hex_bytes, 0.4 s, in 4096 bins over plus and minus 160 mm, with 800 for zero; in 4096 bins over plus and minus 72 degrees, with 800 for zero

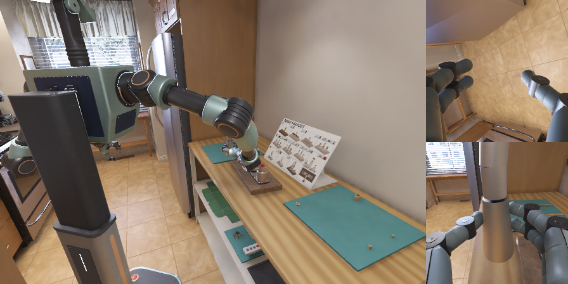R 72 419 1002, -28 6 96, 96 -2 29, 29, tips 0 -24 145, 12 21 146, -12 23 146. L -655 530 1211, 16 74 65, -11 67 -73, 60, tips 0 39 145, 12 -38 146, -12 -38 146. Base. Camera 1498, -2 37 93, 100 5 0

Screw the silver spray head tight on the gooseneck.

7F68128039CD8047DEE3A800800800800800800800800800800800800800800800863800800800800800800800800800800800800
